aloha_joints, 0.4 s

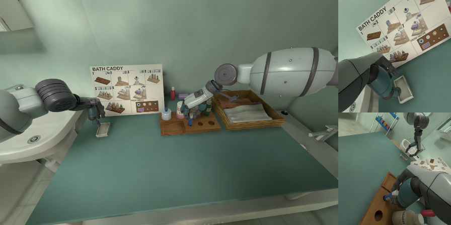R joints -42 124 63 109 119 -43 -56, 684 -168 99, 16 -1 -99, 0 100 -1, 10, tips 21 40 153, 30 73 154, 5 69 155. L joints 108 67 -81 118 52 -68 61, 721 309 86, -1 0 -100, -100 -7 1, 41, tips 22 -27 153, 30 -88 155, 5 -89 154. Torso joints 371. Base. Head -6 41. Camera 239 -9 528, 75 -7 -66, -10 -100 0
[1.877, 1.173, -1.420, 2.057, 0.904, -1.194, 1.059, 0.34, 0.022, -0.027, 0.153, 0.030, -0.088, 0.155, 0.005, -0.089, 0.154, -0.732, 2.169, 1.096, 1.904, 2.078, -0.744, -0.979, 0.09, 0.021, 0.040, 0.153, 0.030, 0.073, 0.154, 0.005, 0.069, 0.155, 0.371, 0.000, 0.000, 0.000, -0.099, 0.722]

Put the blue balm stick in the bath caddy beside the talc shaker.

[1.877, 1.173, -1.420, 2.057, 0.904, -1.193, 1.059, 0.35, 0.022, -0.027, 0.153, 0.030, -0.088, 0.154, 0.005, -0.088, 0.154, -0.740, 2.170, 1.092, 1.903, 2.074, -0.736, -0.983, 0.00, 0.022, 0.054, 0.149, 0.029, 0.065, 0.151, 0.006, 0.063, 0.153, 0.371, 0.000, 0.000, 0.000, -0.100, 0.722]
